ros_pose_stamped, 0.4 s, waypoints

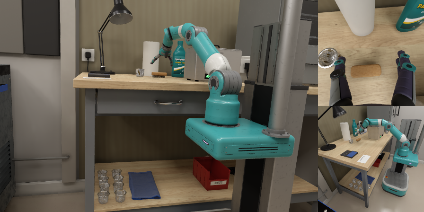R 146 -640 992, -2 -72 -70, -100 2 0, 106, tips 0 -64 122, 10 63 123, -10 62 123. Camera 546 859 976, -25 -95 -16, -97 25 5
pose: {position: {x: 0.1464, y: -0.6404, z: 0.9920}, orientation: {x: 0.643, y: -0.660, z: 0.273, w: 0.278}}
gripper: {position: 0.1059}
thumb: {thumb_x: 0.0000, thumb_y: -0.0637, thumb_z: 0.1223}
index: {index_x: 0.0097, index_y: 0.0626, index_z: 0.1232}
middle: {middle_x: -0.0097, middle_y: 0.0623, middle_z: 0.1232}

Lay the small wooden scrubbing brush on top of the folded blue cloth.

pose: {position: {x: 0.1497, y: -0.6338, z: 0.9898}, orientation: {x: 0.650, y: -0.660, z: 0.265, w: 0.268}}
thumb: {thumb_x: 0.0000, thumb_y: -0.0637, thumb_z: 0.1217}
index: {index_x: 0.0097, index_y: 0.0625, index_z: 0.1232}
middle: {middle_x: -0.0097, middle_y: 0.0625, middle_z: 0.1232}
